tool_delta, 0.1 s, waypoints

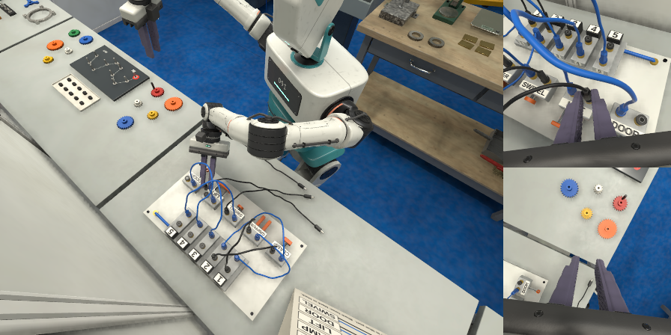R -328 546 760, -12 99 4, 39 1 92, 27. L -158 820 393, -14 76 -63, -99 -5 16, 14. Base. Camera 1767, 0 87 49, 100 0 0

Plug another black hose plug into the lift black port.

R500501500500499501500 L502503509500499507486 B500500500
